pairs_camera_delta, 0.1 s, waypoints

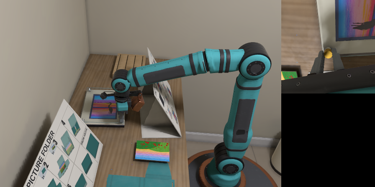R -95 120 1385, -5 79 61, -18 -61 77, 21. Base. Camera 1001, 4 -79 -61

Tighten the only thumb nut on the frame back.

position x=+0 y=+0 z=+0 rotation rx=+0.4 ry=-8.6 rz=-6.8 grip=+15 | base forward=+0 left=+0 turn_left=+0.0
